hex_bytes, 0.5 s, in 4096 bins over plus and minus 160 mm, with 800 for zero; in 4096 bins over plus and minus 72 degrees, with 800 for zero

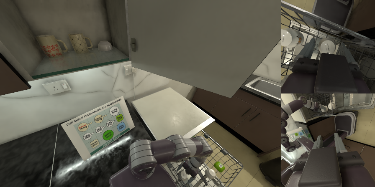R 501 609 -260, -34 71 61, 35 70 -62, 42. L 337 979 152, -37 88 -30, -64 -1 77, 84. Base. Head 60 40. Camera 1615, 0 64 77, 100 0 0

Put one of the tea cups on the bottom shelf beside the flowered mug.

8008008008008008008DF78F7FE8E58008008001A2800800800800800
